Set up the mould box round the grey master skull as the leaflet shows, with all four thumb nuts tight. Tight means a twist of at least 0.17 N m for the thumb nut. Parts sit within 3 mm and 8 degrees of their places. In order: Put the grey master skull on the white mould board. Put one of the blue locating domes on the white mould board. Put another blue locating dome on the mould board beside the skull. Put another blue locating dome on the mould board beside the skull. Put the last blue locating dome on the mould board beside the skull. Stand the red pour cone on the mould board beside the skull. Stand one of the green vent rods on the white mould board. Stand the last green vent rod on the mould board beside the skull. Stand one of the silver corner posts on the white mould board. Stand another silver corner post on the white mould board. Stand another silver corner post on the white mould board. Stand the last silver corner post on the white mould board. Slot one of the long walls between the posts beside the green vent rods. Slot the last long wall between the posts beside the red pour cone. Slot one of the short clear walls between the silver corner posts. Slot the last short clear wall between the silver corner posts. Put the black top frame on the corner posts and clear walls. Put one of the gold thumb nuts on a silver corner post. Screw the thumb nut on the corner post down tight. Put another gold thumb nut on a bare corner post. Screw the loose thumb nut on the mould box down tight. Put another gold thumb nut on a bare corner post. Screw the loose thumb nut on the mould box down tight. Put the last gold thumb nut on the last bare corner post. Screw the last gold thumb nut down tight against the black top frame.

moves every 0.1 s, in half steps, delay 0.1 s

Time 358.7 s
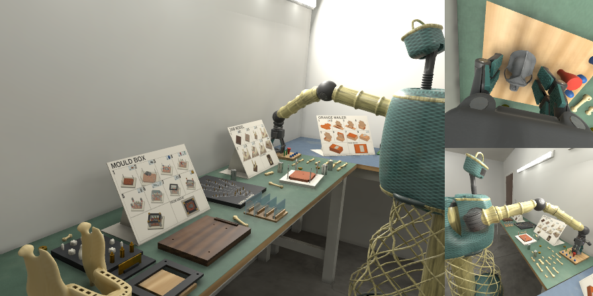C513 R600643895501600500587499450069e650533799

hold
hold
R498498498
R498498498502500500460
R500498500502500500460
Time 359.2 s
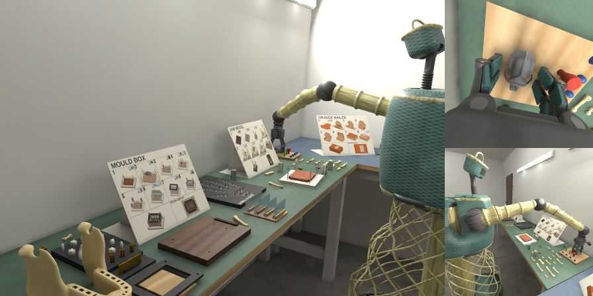C513 R599643895501600500587499450069e650533799

R502500500500500500460
R500500498500500500460
R500500498500500500490
R502500500500500500490
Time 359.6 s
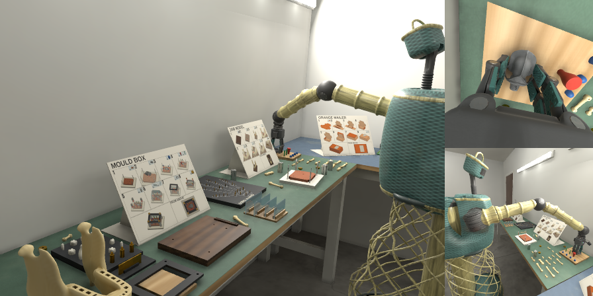C513 R599643895500600501587500450048e650533798

R502492500500500500490
R498478498
R500460500
R502444500
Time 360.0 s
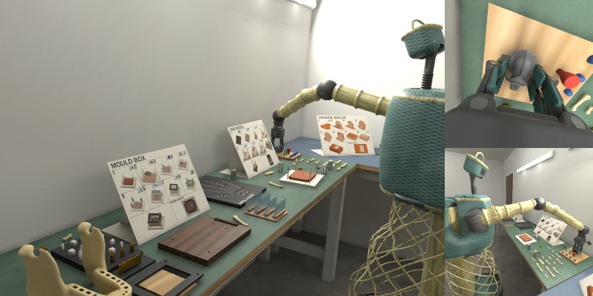C513 R599641895500600501587500450048e650531798

R502430496
R498416488
R502418466e498440460
R510430438e492428434
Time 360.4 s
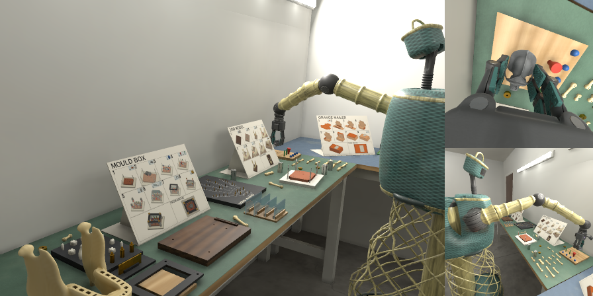C513 R600624893500600501587500450048e651518792

R511450412e487426418
R513468398498498498500e491428414
R515486392498498498500e508424430
R515496392e528416452
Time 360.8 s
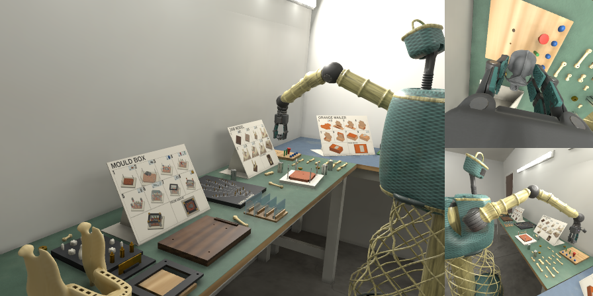C513 R602615874500600501587501451048e650501775

R515498392e540416468
R511498390498498500500e546420476
R511498388498496500500e546428478
R511500390e542436476
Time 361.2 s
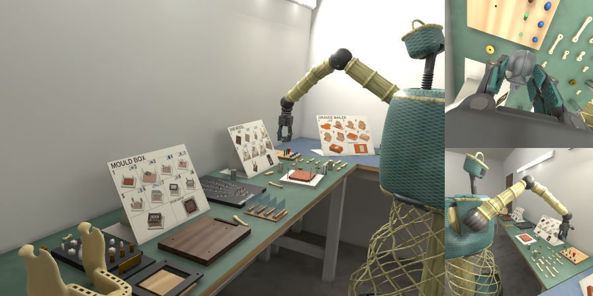C513 R605615854500600501587501451048e657487770

R513498390498498498500e532446468
R513500390e530452466
R513500392e532456468
R515500392498498500500e534456474
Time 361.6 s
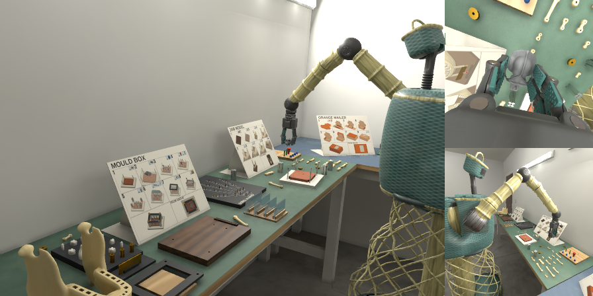C513 R607615830500600501588500453048e664475763

R517498394e528462470
R515500394498498500500e528464470
R513500392e524470466
R513500394500498498500e524472470
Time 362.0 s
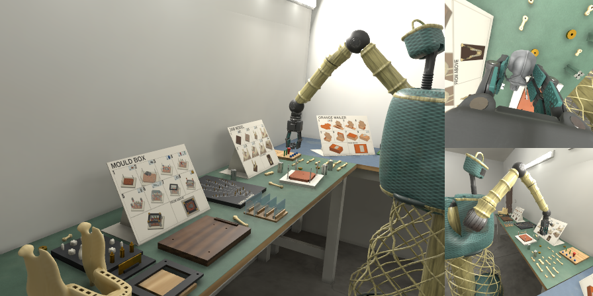C513 R611615806500600500589501454048e671466755

R513500398e526474480
R513500402498498500500e524478484
R511498410e522480490
R509498418e516484488
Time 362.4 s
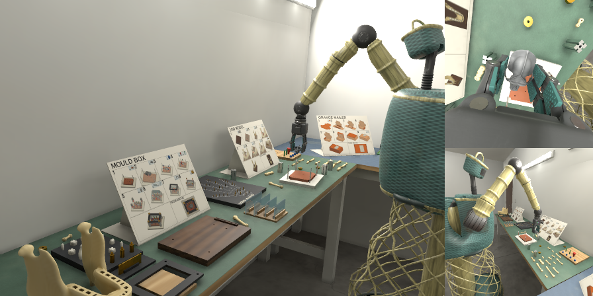C513 R614615781500600501590500455048e677460748

R510500426498498500500e514488490
R508502432e510492492
R508504440e508494498
R508506450e504496496
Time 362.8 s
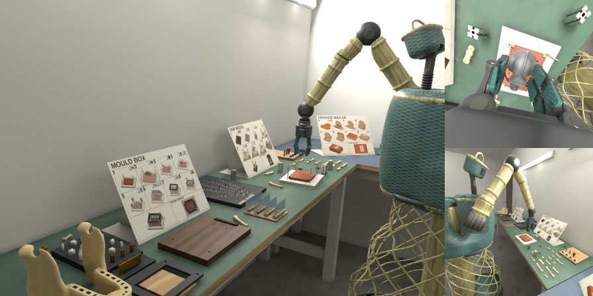C513 R615615767500600500590500456048e679458745

R506508458e500500496
R504510466e498502506
R504514476e494506512
R502516488e490508508
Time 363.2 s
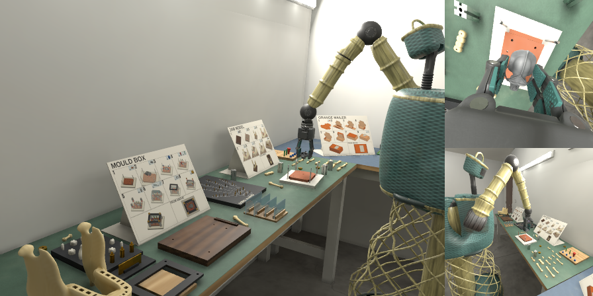C513 R616617757500600500590500456048e679457744

R500512496e492508504
Re496504502
R500500500
hold
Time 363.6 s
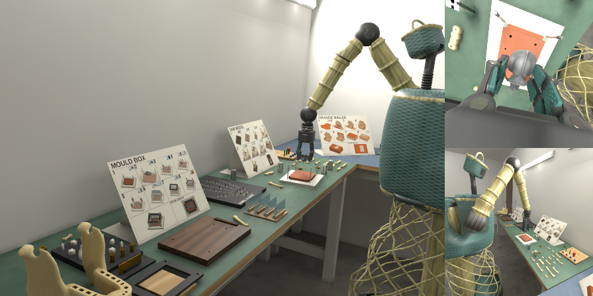C513 R617619756500600500590500456048e677459745

hold
hold
R502500500
hold
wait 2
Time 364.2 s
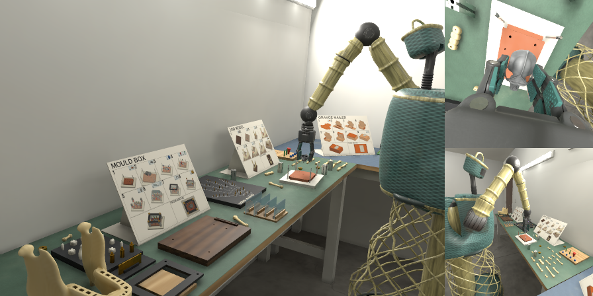C513 R617619756500600500590500456048e677459746

R498520500e486514514
R496540500e474526526
R494550502e466532520
R496548502e466532512
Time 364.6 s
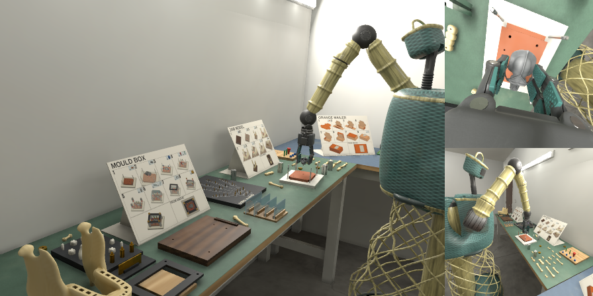C513 R616627756500600500590500456048e672463749

R500542498e472528514
R500536498e478526518
R500526498e484518512
R500518498e488512504
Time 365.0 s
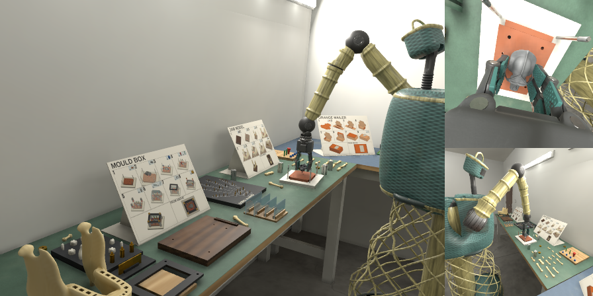C513 R616635756500600500590500456048e667469753

R500508498e494506500
Re498504500
R500500500
hold
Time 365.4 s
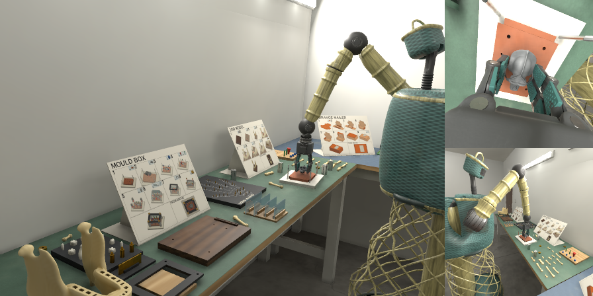C513 R616636756500600500590500456048e667470753

hold
hold
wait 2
R502500502
hold
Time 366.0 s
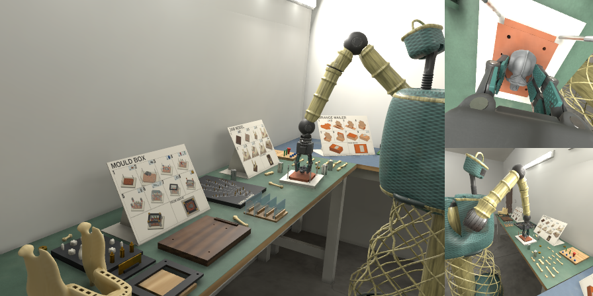C513 R616636756500600500590500456048e667470753

R502500502
R500500500
R500500500
hold
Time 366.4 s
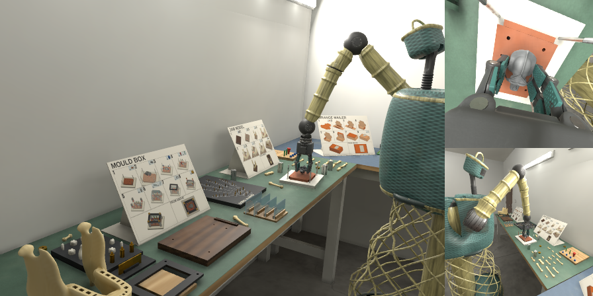C513 R616636756500600500590500456048e667470753

hold
R500502498
R500504498
R500506498
R500508500
R498510500
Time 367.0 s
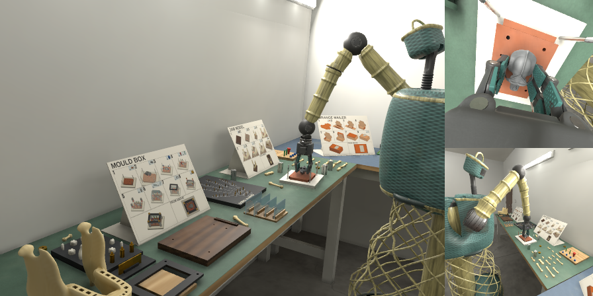C513 R616637756500600500590500456048e666471753

R500500500
hold
hold
hold
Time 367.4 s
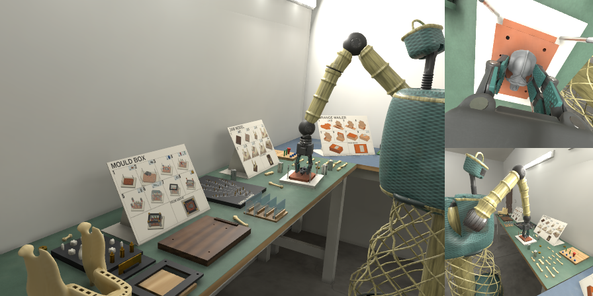C513 R616637756500600500590500456048e666471753

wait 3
R498502498
R498506498
R500510500
R500516500
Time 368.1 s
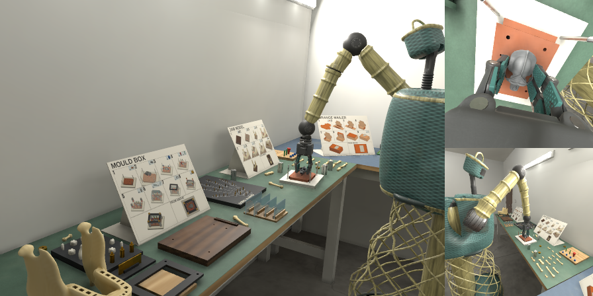C513 R616637756500600500590500456048e665471753

R500500500
hold
hold
hold
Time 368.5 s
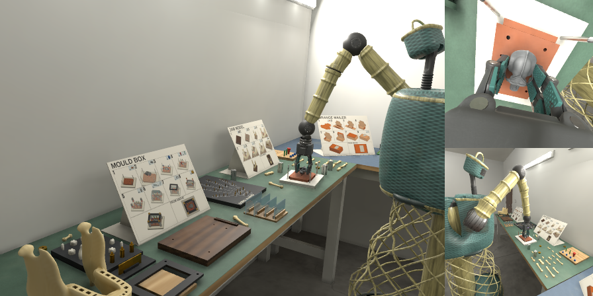C513 R616638756500600500590500456048e665471752

hold
hold
R500494500
R500490500
hold
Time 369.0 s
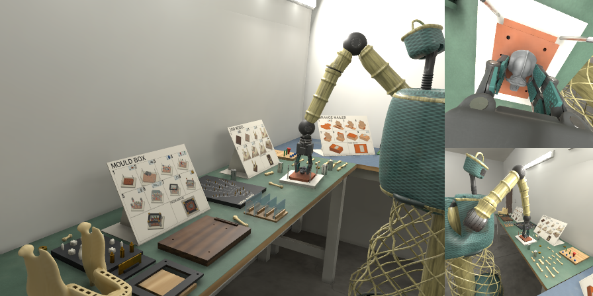C513 R616636756500600500590500456048e666470752

hold
hold
hold
hold
hold
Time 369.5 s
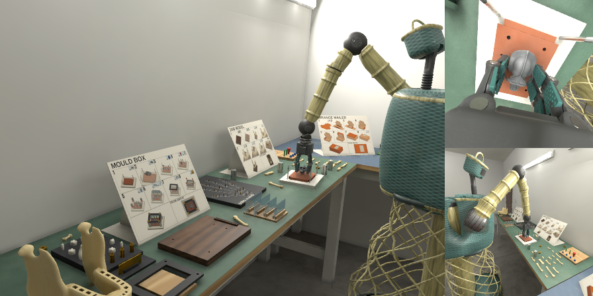C513 R616636756500600500590500456048e666470752

hold
R500500498
R500502498
R500504498
R500508498
R500510500
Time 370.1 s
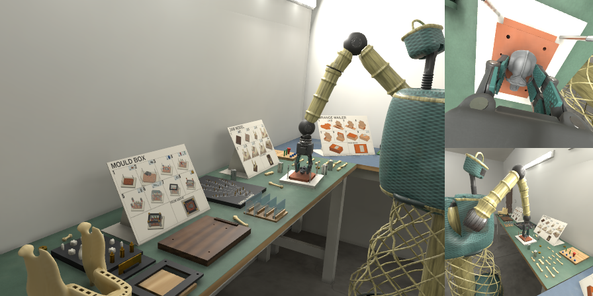C513 R616637756500600500590500456048e666470752

R500512500
R500512500
R500512500
R500508500
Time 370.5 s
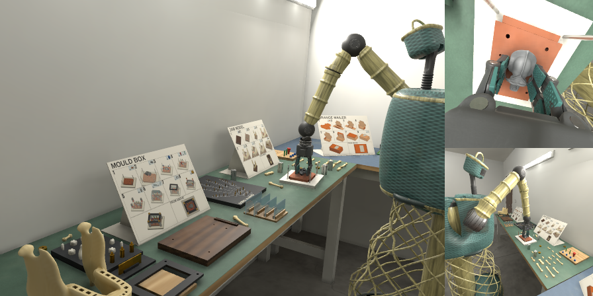C513 R616640755500600500590500456048e664472752

hold
hold
R500500500
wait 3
R500500500500500500515
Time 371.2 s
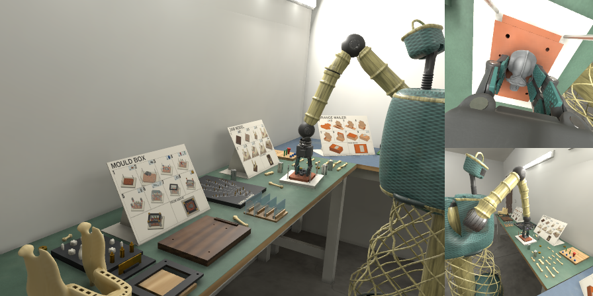C513 R616640755500600500590500456048e663473752

hold
hold
hold
R500492500
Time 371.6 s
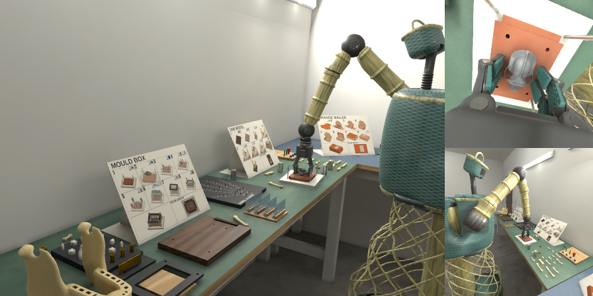C513 R616640755500600500590500456064e663473752

R500474500
R502452500
R502430500
R502422506
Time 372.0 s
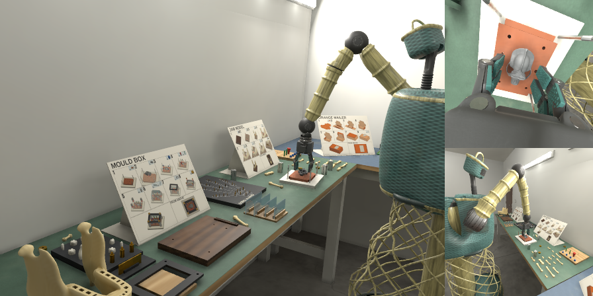C513 R616630756500600500590500456064e670466751

R500428524500496498500
R500448548500488498500e544474542
R500468578500476500500e538490574
R501486598500468500500e533504590
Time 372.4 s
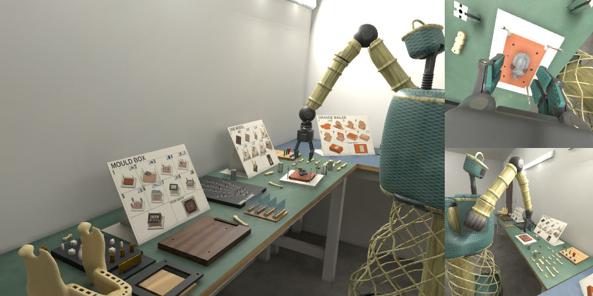C513 R616619763500600500593500462064e678460755

R503496600500464500500e529514594
R503498598500462500500
R501498592500462500500
R501500590502464500500
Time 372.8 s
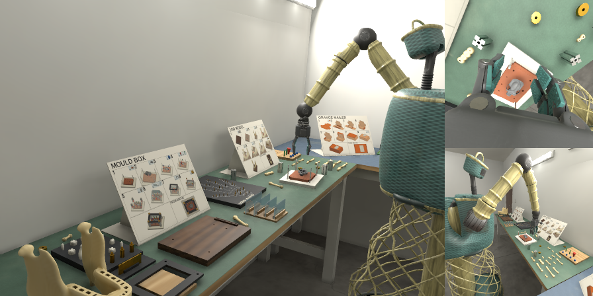C513 R617618785500600499599500489064e686462776

R503500586502464500500
R503498584502462500500e534526578
R501498584500462500500
R503500584500464500500
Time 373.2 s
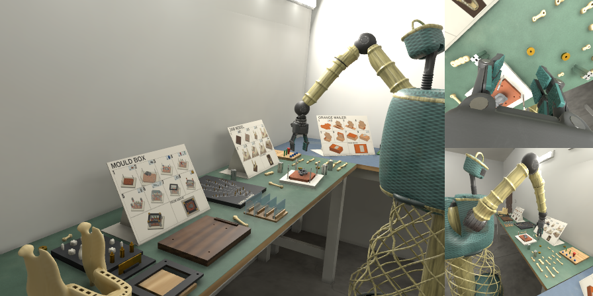C513 R617618803500600500598500518064e693467793

R503500584502464500500
R500500580502464500500
R500498580500462502500e538536566
R503498584500462500500e540540566
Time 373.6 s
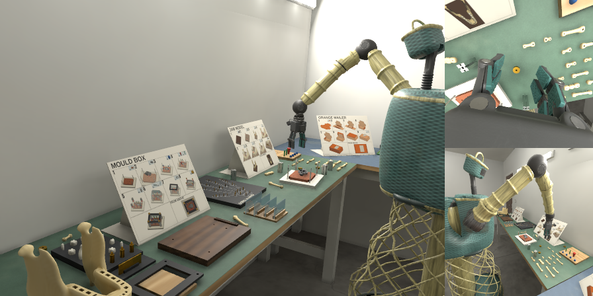C513 R618618822500600500589500545064e700474808

R503500588502464500500e536540560
R501500588502464500500
R501502586500464500500
R503506586500466500500
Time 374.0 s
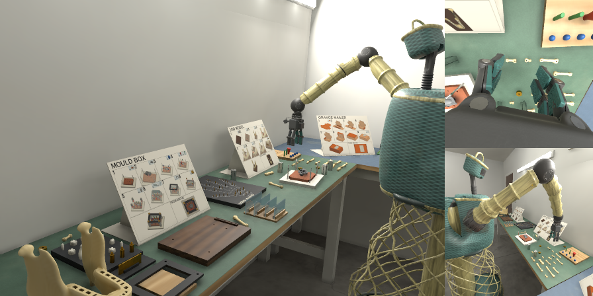C513 R618618841500600500573500568064e709484822

R503512582500470502500
R502516574502474502500
R500520562502478500500e510542532
R500526548502482500500
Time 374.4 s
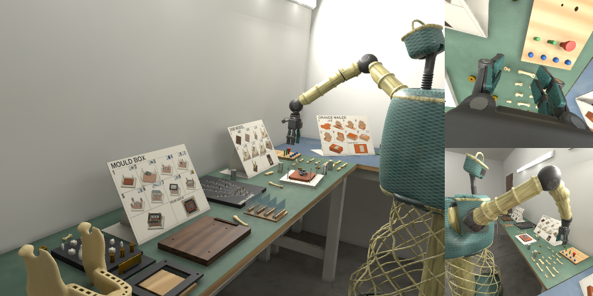C513 R619621859500600500556500583064e714493832

R500532536502490500500
R500534524500494500500
R500532514
R500528506
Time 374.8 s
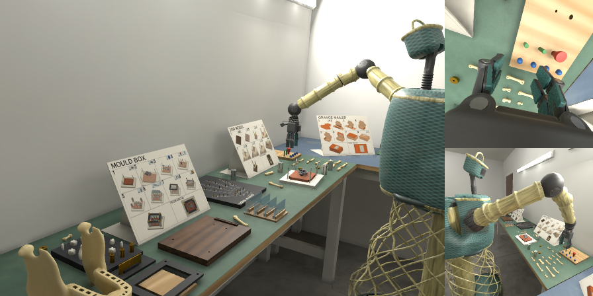C513 R619628866501600499550500587064e713501836

R500522500
R500514500
R500506500
hold
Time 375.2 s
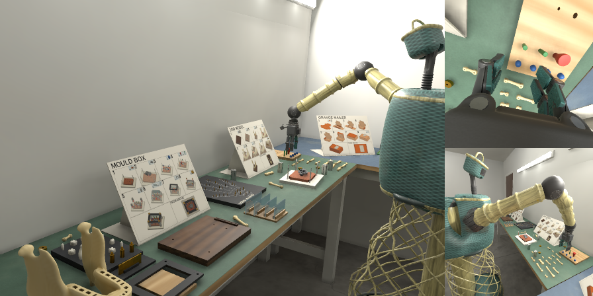C513 R619632867500600500550500587064e711504837

hold
hold
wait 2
R500514496500500500460
R498530496
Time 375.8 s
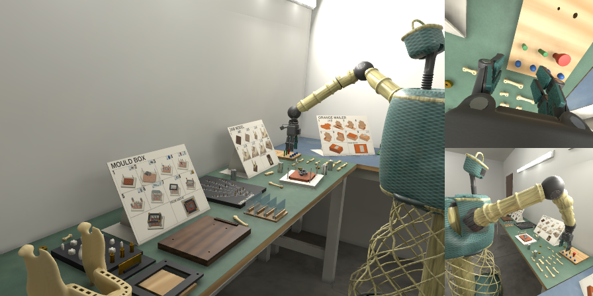C513 R619632867500600500550500587064e711504837

R498538496e490522506
R498536498e492524508
R502530500
R500522498
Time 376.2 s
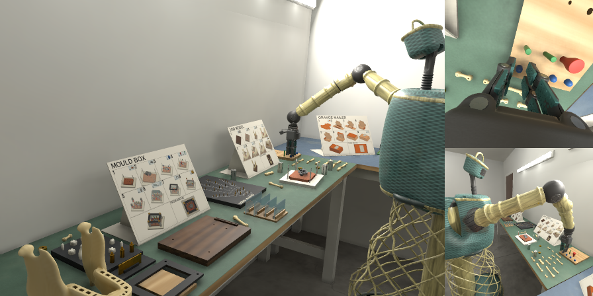C513 R619640866501600500550500587024e709508838

R500520498
R500514498
R500506500
hold
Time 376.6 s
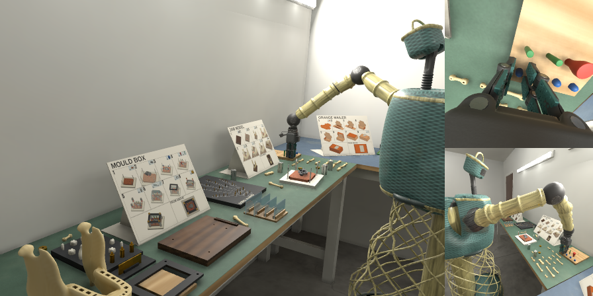C513 R619644866500600500550500587024e708511839

hold
hold
hold
R500500498500500500476
hold
